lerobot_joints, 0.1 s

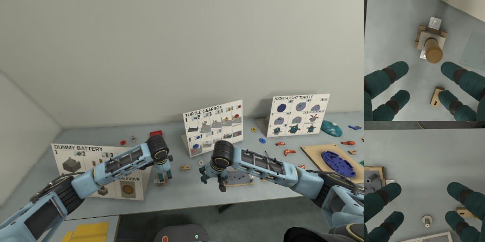R joints 31 50 -61 126 50 -93 -25, 332 -163 147, 0 0 -100, 0 100 0, 48, tips 19 -32 131, 19 32 131, -19 32 131, -19 -32 131. L joints 40 27 -67 107 47 -99 -97, 378 62 143, 0 0 -100, 97 26 0, 33, tips 19 25 131, 19 -25 131, -19 -25 131, -19 25 131. Torso joints 840. Base. Camera 133 -7 742, 70 -5 -72, -8 -100 0
{"right_j1.pos": 31.2, "right_j2.pos": 50.1, "right_j3.pos": -61.4, "right_j4.pos": 126.0, "right_j5.pos": 50.3, "right_j6.pos": -93.3, "right_j7.pos": -24.8, "right_grip.pos": 43, "right_thumb_x.pos": 18.6, "right_thumb_y.pos": -32.1, "right_thumb_z.pos": 130.9, "right_index_x.pos": 18.6, "right_index_y.pos": 32.1, "right_index_z.pos": 130.9, "right_middle_x.pos": -18.6, "right_middle_y.pos": 32.1, "right_middle_z.pos": 130.9, "right_ring_x.pos": -18.6, "right_ring_y.pos": -32.1, "right_ring_z.pos": 130.9, "left_j1.pos": 39.6, "left_j2.pos": 26.6, "left_j3.pos": -66.5, "left_j4.pos": 107.5, "left_j5.pos": 46.8, "left_j6.pos": -98.6, "left_j7.pos": -97.0, "left_grip.pos": 30, "left_thumb_x.pos": 18.6, "left_thumb_y.pos": 25.0, "left_thumb_z.pos": 130.7, "left_index_x.pos": 18.6, "left_index_y.pos": -24.6, "left_index_z.pos": 130.7, "left_middle_x.pos": -18.6, "left_middle_y.pos": -24.7, "left_middle_z.pos": 130.7, "left_ring_x.pos": -18.6, "left_ring_y.pos": 24.7, "left_ring_z.pos": 130.7, "t1.pos": 840.0, "forward.pos": 0.0, "left.pos": 0.0, "turn_left.pos": 0.0}

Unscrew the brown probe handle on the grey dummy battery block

{"right_j1.pos": 31.2, "right_j2.pos": 50.1, "right_j3.pos": -61.4, "right_j4.pos": 126.1, "right_j5.pos": 50.3, "right_j6.pos": -93.3, "right_j7.pos": -24.7, "right_grip.pos": 43, "right_thumb_x.pos": 18.6, "right_thumb_y.pos": -32.8, "right_thumb_z.pos": 130.5, "right_index_x.pos": 18.6, "right_index_y.pos": 32.4, "right_index_z.pos": 130.8, "right_middle_x.pos": -18.6, "right_middle_y.pos": 32.4, "right_middle_z.pos": 130.8, "right_ring_x.pos": -18.6, "right_ring_y.pos": -32.4, "right_ring_z.pos": 130.8, "left_j1.pos": 42.0, "left_j2.pos": 28.7, "left_j3.pos": -70.9, "left_j4.pos": 106.3, "left_j5.pos": 48.5, "left_j6.pos": -94.0, "left_j7.pos": -116.5, "left_grip.pos": 21, "left_thumb_x.pos": 18.6, "left_thumb_y.pos": 22.8, "left_thumb_z.pos": 130.5, "left_index_x.pos": 18.6, "left_index_y.pos": -21.4, "left_index_z.pos": 129.9, "left_middle_x.pos": -18.6, "left_middle_y.pos": -21.5, "left_middle_z.pos": 129.9, "left_ring_x.pos": -18.6, "left_ring_y.pos": 21.5, "left_ring_z.pos": 129.9, "t1.pos": 840.0, "forward.pos": 0.2, "left.pos": 0.0, "turn_left.pos": 0.0}
